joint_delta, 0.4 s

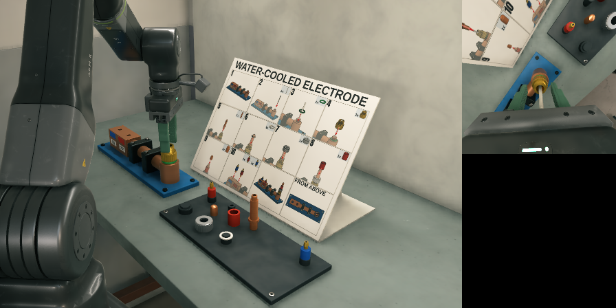R joints -38 42 81 0 57 96, 514 275 109, 0 0 -100, -85 -53 0, 48. Torso joints 489. Base. Camera -155 -508 555, 68 60 -42, 66 -75 0

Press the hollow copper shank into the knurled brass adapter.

R506432469500600450484 B500500500
